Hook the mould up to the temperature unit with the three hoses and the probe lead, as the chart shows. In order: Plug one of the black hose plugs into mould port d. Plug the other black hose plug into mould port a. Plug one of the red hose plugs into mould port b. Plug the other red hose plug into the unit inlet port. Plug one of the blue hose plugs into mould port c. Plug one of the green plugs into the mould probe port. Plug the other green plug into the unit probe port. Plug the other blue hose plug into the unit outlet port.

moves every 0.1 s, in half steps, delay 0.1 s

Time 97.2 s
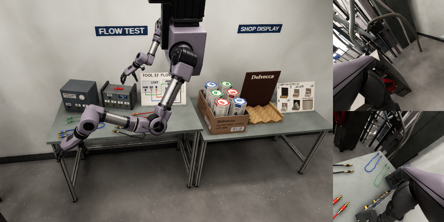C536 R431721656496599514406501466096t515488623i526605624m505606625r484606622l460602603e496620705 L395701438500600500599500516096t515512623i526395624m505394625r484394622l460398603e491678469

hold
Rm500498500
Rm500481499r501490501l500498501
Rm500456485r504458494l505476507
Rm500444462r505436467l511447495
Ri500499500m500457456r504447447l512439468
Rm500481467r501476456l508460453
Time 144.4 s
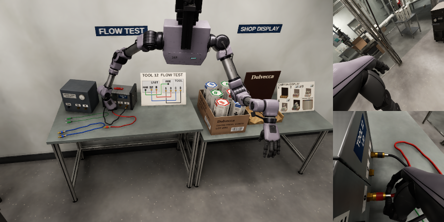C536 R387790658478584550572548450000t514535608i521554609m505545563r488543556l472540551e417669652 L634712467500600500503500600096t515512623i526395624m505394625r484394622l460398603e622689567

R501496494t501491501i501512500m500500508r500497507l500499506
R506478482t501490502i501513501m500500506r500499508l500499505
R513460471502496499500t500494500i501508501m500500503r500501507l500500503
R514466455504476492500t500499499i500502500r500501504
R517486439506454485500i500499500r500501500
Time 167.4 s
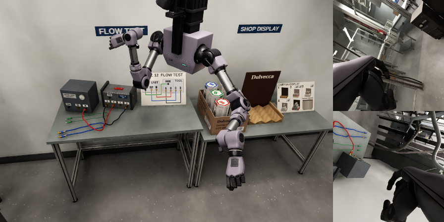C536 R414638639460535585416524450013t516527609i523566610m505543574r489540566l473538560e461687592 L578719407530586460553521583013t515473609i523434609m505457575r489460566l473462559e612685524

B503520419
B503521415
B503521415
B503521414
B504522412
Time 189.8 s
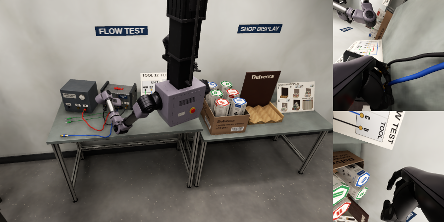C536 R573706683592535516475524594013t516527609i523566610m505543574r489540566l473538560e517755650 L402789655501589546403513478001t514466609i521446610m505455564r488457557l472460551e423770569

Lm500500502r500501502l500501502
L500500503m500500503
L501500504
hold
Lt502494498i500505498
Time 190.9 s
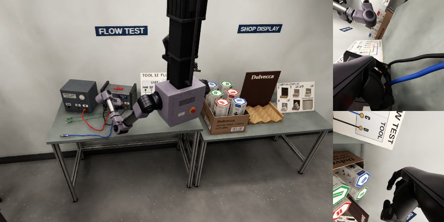C536 R573706683592535516475524594013t516527609i523566610m505543574r489540566l473538560e517755650 L402789655501589546403513478001t515467609i521446610m505455564r488457556l472460551e423770569

L503502500t501495498m500500501r500501501l500500501
L503500503m500500502r500501502l500501502
L501498504
Lm500500502
Lt501494498
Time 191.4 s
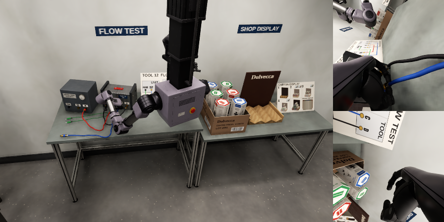C536 R573706683592535516475524594013t516527609i523566610m505543574r489540566l473538560e517755650 L403789655501589546403513478001t515467609i521446610m505455565r488458558l473461553e424770569

L500500503i500505497
Lt501493497i499506496m500500499r500500499l500499499
L503500500t501492497m500500498
L503502500t501491496i499507496m500500497r500499498l500499498
L502502499
L500504497
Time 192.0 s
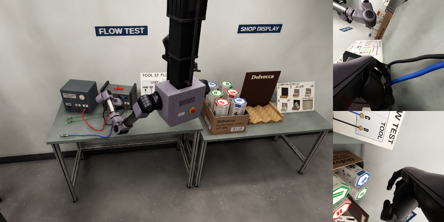C536 R573706683592535516475524594013t516527609i523566610m505543574r489540566l473538560e517755650 L403789655501589546403513478001t515467609i521446610m505455564r488458557l472460552e424771569

L502502499
L503502500
L503500503
L501500504
hold
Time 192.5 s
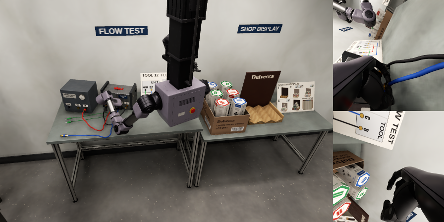C536 R573706683592535516475524594013t516527609i523566610m505543574r489540566l473538560e517755650 L403790655501589546403513478001t515467609i521446610m505455563r488457556l472460551e424771569

L501498504
hold
L501498502
L500500500
L500502500
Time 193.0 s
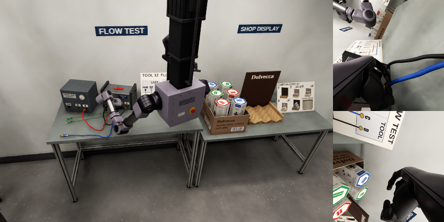C536 R573706683592535516475524594013t516527609i523566610m505543574r489540566l473538560e517755650 L403790655501589546403513478001t515467609i521446610m505455563r488457556l472460551e424771569

L499504498
L496502498
Lt502492497
L498500501t502494498i500504498
L500500503t502495498m500500501r500501501l500500501
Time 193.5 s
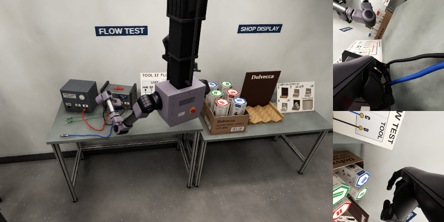C536 R573706683592535516475524594013t516527609i523566610m505543574r489540566l473538560e517755650 L402790655501589546403513478001t515467609i521446610m505455563r488457556l472460551e424770569

L501500504t501495498m500500502r500501502l500501502
L501500504m500500503
hold
L500498503t501494498
Lt501493497i499506497m500500499
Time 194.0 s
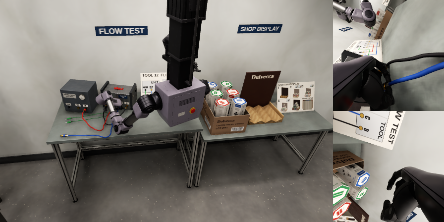C536 R573706683592535516475524594013t516527609i523566610m505543574r489540566l473538560e517755650 L403790655501589546403513478001t515467609i521446610m505455566r488458558l473461553e424770569

L498498501m500500498r500500499l500499499
L497500500t501492497i499507496r500499498
Lt502491497m500500498l500499498
L496500498t502493497i500505497
L496498498t502495498i500504498m500499500l500501500
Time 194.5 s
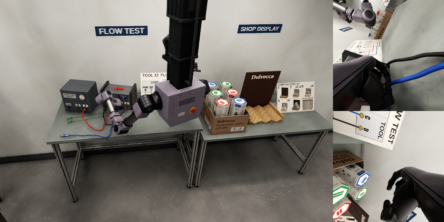C536 R573706683592535516475524594013t516527609i523566610m505543574r489540566l473538560e517755650 L402790655501589546403513478000t514466609i521446610m505455564r488457556l472460551e423770569

L498498501m500500502r500501502l500501501
L500500503l500501502
L501500504m500501502r500501502
hold
Lt501495498r500500501l500500501
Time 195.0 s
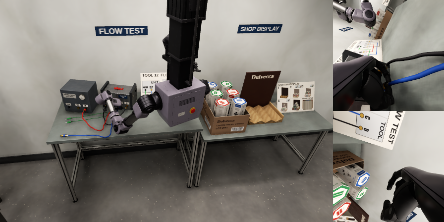C536 R573706683592535516475524594013t516527609i523566610m505543574r489540566l473538560e517755650 L402790655501589546403513478001t515466609i521446610m505456566r488458558l473461553e423770570

Li499505497
Lt502494497i500506497m500500499r500500499l500500499
L498498501t502493497m500499498l500499498
L498496501t502492497i500507496r500499498
L499496498t502493497m500499498r500499498
L499496498t502494498i500506497m500500499
Li500505498
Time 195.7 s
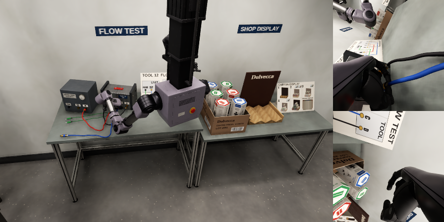C536 R573706683592535516475524594013t516527609i523566610m505543574r489540566l473538560e517755650 L402789655501589546403513478001t514466609i521446610m505455564r488457557l472460552e423770569

L498500501t502496498i500504498m500501501r500501501l500500501
L500500503m500501502r500501502l500501501
L501500504m500501503l500501502
Lt502495498r500500502
Lt502494498i500505498m500500501r500500501
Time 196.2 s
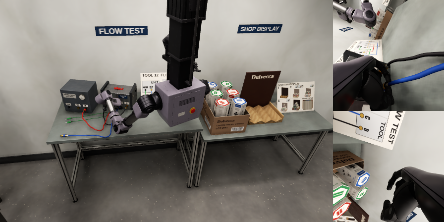C536 R573706683592535516475524594013t516527609i523566610m505543574r489540566l473538560e517755650 L402789655501589545403513478001t514467609i521446610m505456566r488458558l473461553e423770570

L498498504i500506497m500499499r500500499l500500499
L498498501t502493497m500499498l500499498
L502496499t502492497i499507496m500499498r500499498
Lt502491497m500500498
Lt502494498i500506497r500499499
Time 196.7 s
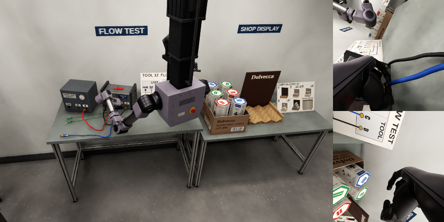C536 R573706683592535516475524594013t516527609i523566610m505543574r489540566l473538560e517755650 L402789655501589546403513478001t514466609i521446610m505455564r488458557l472460552e423770569

L500500497t502496498i500504498
L502498499m500500502r500501501l500501501
L500498500r500501502
L500498503m500501503l500501502
L499500506
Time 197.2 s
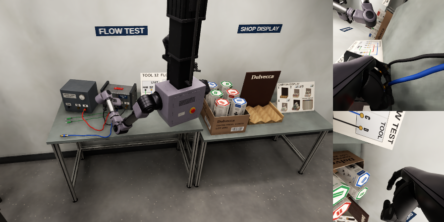C536 R573706683592535516475524594013t516527609i523566610m505543574r489540566l473538560e517755650 L402789655501589546403513478001t514467609i521446610m505455565r488458558l472461552e423770569

hold
Lt502495498r500500501
Lt502494498i500505498
L501498502t502493497i500506497m500499499r500500499l500500499
L503498500m500499498l500499498
Lt502492497i499507496m500499497r500499498
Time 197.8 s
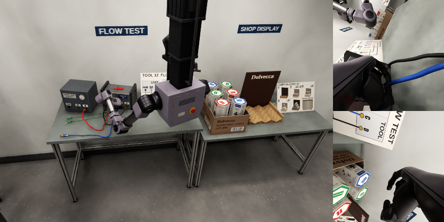C536 R573706683592535516475524594013t516527609i523566610m505543574r489540566l473538560e517755650 L402789655501589546403513478001t514467609i521446610m505456566r488458558l473461553e423770570

L503500497i500506496r500499498
L505500496t502495498i500504498r500500499
L503500500m500500501r500501501l500500501
Lm500501502
L501500504r500501502l500501501
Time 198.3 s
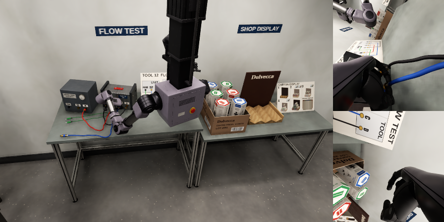C536 R573706683592535516475524594013t516527609i523566610m505543574r489540566l473538560e517755650 L403789655501589546403513478001t515467609i521446610m505455564r488458557l472460552e423770569

L501500504m500500502l500501501
Lr500500501
Lt501494498m500500501
L500498503t501493497i500505497m500500499
L500498500i499506497m500500498r500499499l500499499
L502500499t501492497i499507496r500499498l500499498
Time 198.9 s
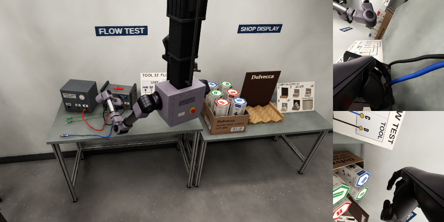C536 R573706683592535516475524594013t516527609i523566610m505543574r489540566l473538560e517755650 L403789655501589546403513478001t515467609i521446610m505456566r488458559l473461553e423770569

L503502500i499506497m500499498
L503504497t501495498i500504498m500500499
Lt501494498m500500501r500501501l500500501
L502502499t501495498
L501500502m500500502l500501502
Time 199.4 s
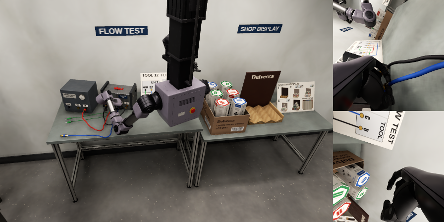C536 R573706683592535516475524594013t516527609i523566610m505543574r489540566l473538560e517755650 L403789654501589546403513478001t515467609i521446610m505455564r488458557l472460552e424771569

L501500504r500500501
L501500504
Lm500501501
L501498504t501493497i500505497
Li500506496m500500499r500500499l500499499
L500496503t501492497m500499498r500499498l500499498
